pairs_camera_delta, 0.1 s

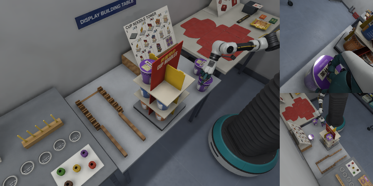R 463 -101 1168, 0 60 80, -54 68 -50, 45, tips 17 14 125, 19 35 73, 4 114 124, -10 40 66, -21 39 59. Base. Camera 975, 0 -60 -80

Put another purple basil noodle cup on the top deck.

position x=-1 y=-2 z=-3 grip=-15 thumb thumb_x=+0 thumb_y=+19 thumb_z=-3 index index_x=+0 index_y=+0 index_z=+0 middle middle_x=+1 middle_y=-16 middle_z=+3 ring ring_x=+0 ring_y=+0 ring_z=-1 little little_x=+0 little_y=+0 little_z=+0 | base forward=+0 left=+0 turn_left=+0.0
